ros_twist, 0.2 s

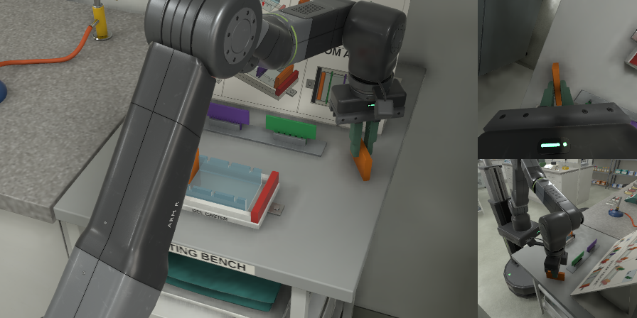R 608 -288 41, 0 0 -100, -39 92 0, 11. Camera -337 -301 815, 74 18 -65, 22 -98 -1

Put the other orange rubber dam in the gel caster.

twist: {linear: {x: -0.001, y: 0.002, z: 0.052}, angular: {x: 0.00, y: 0.00, z: 0.00}}
gripper: {position: 0.008}
